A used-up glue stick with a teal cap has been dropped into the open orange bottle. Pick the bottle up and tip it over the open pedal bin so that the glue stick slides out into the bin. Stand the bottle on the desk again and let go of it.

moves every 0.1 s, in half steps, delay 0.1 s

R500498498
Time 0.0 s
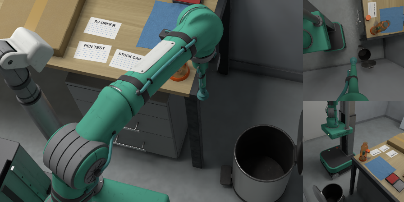C561 R502801413500600500529500596040e440719339

R500504500504500502500
R498510506510500504500
R496518512516498506500
R496524516522498506500
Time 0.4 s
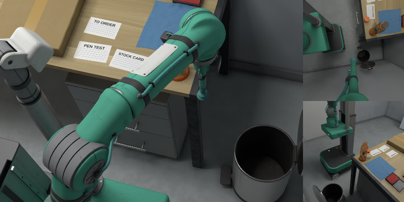C561 R501803414498600505529496596040e440720338

R494532518528498509500
R492536524532498511500
R492540526536498513500
R493542528536498513500
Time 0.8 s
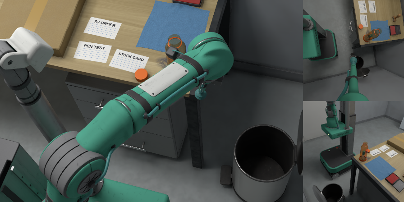C561 R500811419490596526528478593040e438720335

R493542528536498511500
R491544528538498511500
R489544528538500513500
R489544530536500513500
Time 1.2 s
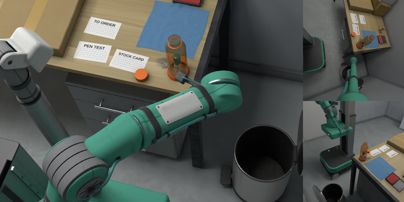C561 R498821426481584551530456584040e439722334

R491544532538500511500
R489544532538500511500
R489544532538500511500
R489546532538500511500
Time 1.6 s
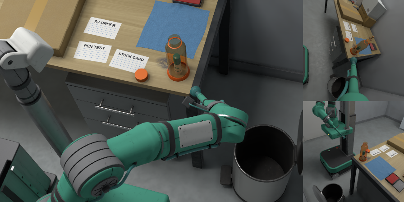C561 R496833434473562574535435567040e449729338

R489546532538500511500
R489546534538502511500
R487546534538502511500
R487546534538502509500
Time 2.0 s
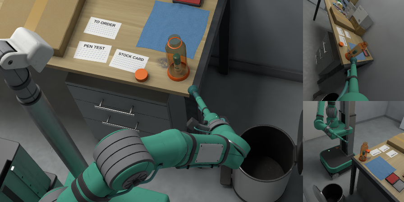C561 R494842441469540586541424550040e460737343

R487544532534504509500
R487540530532504509500
R490536526528502507500
R490530522524502506500
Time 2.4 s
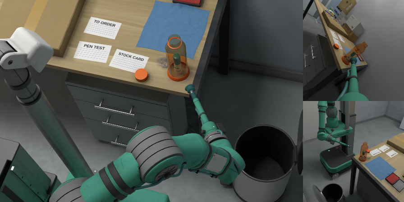C561 R491852448469516594547416529040e474754352

R492524518522502504500
R494520514518502504500
R496512508510502502500
hold
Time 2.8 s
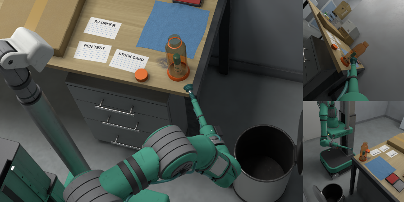C561 R490858452469501595550415517040e481768359

R498498498
hold
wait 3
R498496498
R498494498
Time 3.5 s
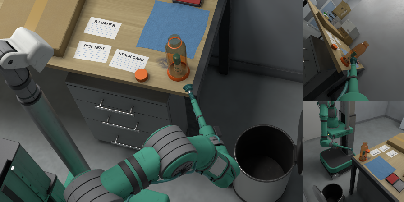C561 R490858453470500595550415516040e481769359

R500496498
hold
hold
R494498518500500500460
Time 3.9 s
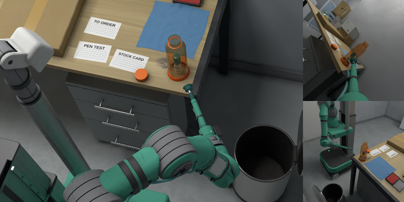C561 R490858452470500595550415516040e481769359

R487500538
R483502548
R483500548
R483498546
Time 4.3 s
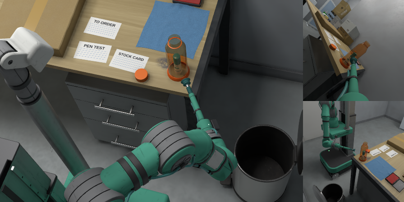C561 R487858461469500595550415516000e479770365

R485498540
R487500532
R492498524
R494496518
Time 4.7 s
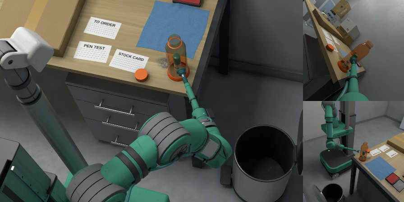C561 R485859469469500595550415516000e477771369

R494496512
hold
R500498500
hold
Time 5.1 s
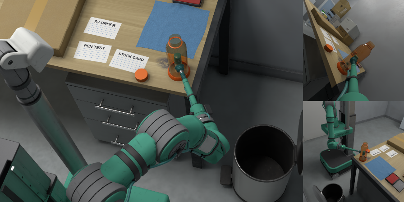C561 R484858472470500595550415516000e476771371

hold
hold
hold
hold
